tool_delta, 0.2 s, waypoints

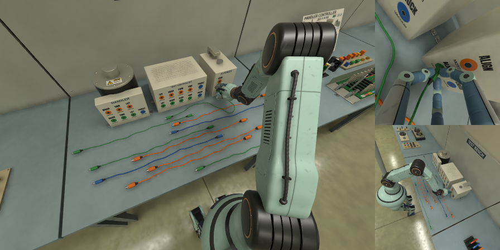R 199 608 674, -29 60 75, 70 -40 59, 13, tips 0 -15 146, 11 6 145, -14 7 146. Base. Head -22 55. Camera 670, 0 82 57, 100 0 0

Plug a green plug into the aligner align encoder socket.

R501501502500500500496t500503499i500500500m503497498 B500500500
